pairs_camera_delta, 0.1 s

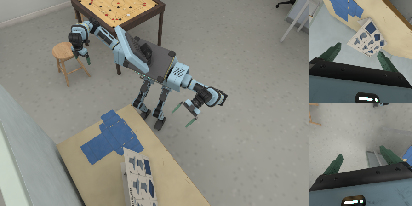R -547 -327 1586, -4 55 83, 88 42 -24, 110. L 159 97 1293, -72 69 8, 68 73 -10, 110. Base. Camera 2251, 4 -55 -83

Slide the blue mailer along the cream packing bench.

R: position x=+0 y=+0 z=+0 | L: position x=-6 y=+23 z=+10 rotation rx=+3.3 ry=-4.9 rz=+1.9 | base forward=+0 left=+0 turn_left=+0.0
